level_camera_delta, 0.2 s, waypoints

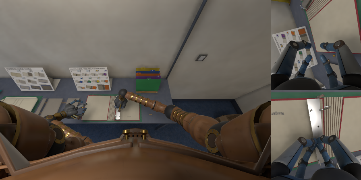R -172 969 343, -24 97 -7, -63 -10 77, 0, tips 0 -5 176, 12 2 174, 1 13 175, -9 1 173. L -506 845 304, 30 70 65, 44 50 -75, 50, tips 0 35 179, 35 0 179, 0 -35 179, -35 0 179. Base. Head 0 60. Camera 1010, 0 87 49, 100 0 0

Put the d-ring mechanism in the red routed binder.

R498501499501502500500t500511493i486498491m499484491r511499493 L500500500500500500501i500500500m500500500r500500500 B500500500
